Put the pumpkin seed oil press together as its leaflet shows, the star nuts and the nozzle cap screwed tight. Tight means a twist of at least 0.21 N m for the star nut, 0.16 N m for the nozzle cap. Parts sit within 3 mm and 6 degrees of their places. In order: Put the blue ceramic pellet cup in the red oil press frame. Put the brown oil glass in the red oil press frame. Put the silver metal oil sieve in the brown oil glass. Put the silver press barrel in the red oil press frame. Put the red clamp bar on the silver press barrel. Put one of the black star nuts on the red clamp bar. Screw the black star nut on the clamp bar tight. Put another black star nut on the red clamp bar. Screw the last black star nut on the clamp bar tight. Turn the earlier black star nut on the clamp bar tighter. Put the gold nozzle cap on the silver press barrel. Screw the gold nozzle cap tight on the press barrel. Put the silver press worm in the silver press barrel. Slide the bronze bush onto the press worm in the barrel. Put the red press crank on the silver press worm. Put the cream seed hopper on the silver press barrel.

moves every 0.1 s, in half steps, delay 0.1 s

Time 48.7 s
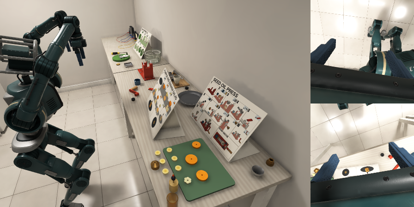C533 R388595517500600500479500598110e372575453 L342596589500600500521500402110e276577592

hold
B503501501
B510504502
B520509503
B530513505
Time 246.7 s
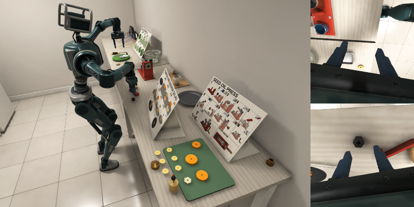C533 R449679561500600500452500588048e427612490 L413624675500600500401500484062e363587729

R499506496
hold
hold
R500498500
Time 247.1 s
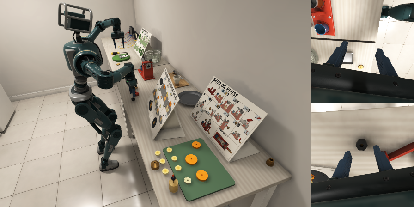C533 R449680559500600500452500588048e425613489 L413624676500600500401500484062e363587729

hold
R501498502
R503498500
hold
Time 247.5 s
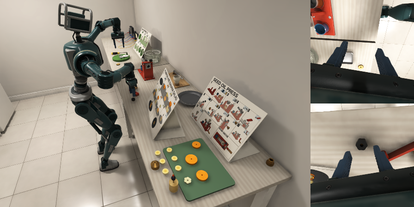C533 R449680559500600500452500588048e425613489 L413624675500600500401500484062e363587729

hold
hold
R500506500500494500503
R499514498500488500497
R497522500500480500500
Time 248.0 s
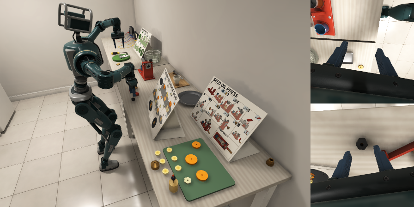C533 R449680559501600500452500588049e425613489 L413624676500600500401500484062e363587729

R497526500500474500495
R500532500500476500500
R500536500500480500500
R500536500e510500507
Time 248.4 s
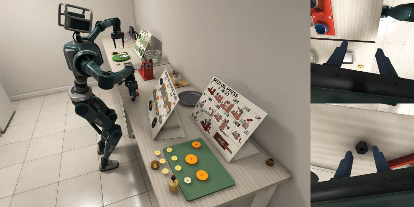C533 R449685559500600500438500579043e426614490 L413624675500600500401500484062e363587729

R502528499500496500500
R502514499
R500504500500500500503
R500500500
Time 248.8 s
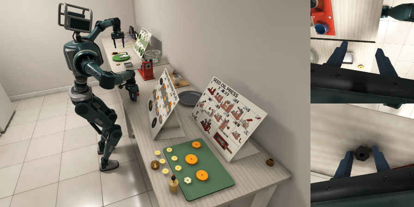C533 R449692559500600500432500574043e427614491 L413624676500600500401500484062e363586729

hold
R500500500500500500496
hold
hold
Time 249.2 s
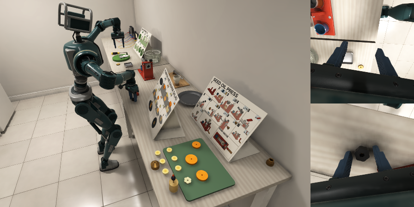C533 R449692559500600500433500574045e427614491 L413624676500600500401500484062e363586729

hold
hold
hold
R500502500
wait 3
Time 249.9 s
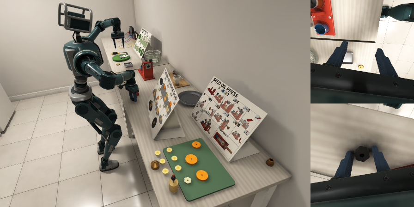C533 R449692559500600500433500574042e427615491 L413624676500600500401500484062e363586729

R500500500500500500495
hold
R500500500500500500495
hold
R500500500500500500495
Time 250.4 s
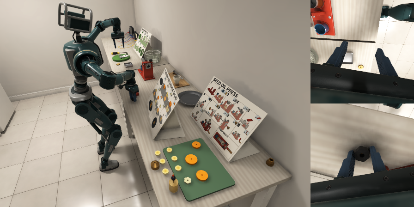C533 R449692559500600500433500574033e427615491 L413624676500600500401500484062e363586729

hold
R500500500500500500495
hold
R500500500500500500495
R500500500500500500504
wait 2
R500492500
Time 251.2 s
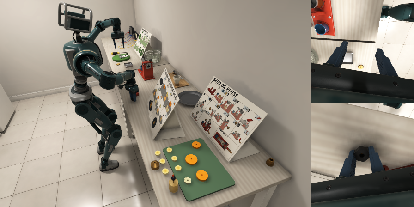C533 R449692559500600500433500574028e427615491 L413624676500600500401500484062e363586729

R500484500
R500476500
R500470500
R499472498
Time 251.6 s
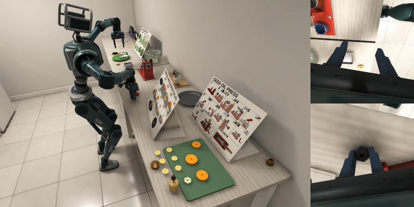C533 R449689559500600500433500574028e426614490 L413624675500600500401500484062e363586729

R500480500
R502490499
hold
R500500500
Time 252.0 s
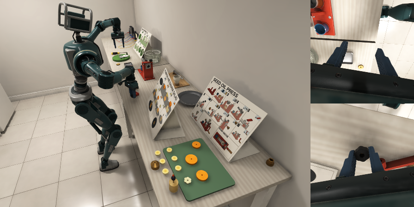C533 R449684559500600500432500574028e425613489 L413624676500600500401500484062e363586729

hold
R500498503
R502486513
R507472530
R510458547
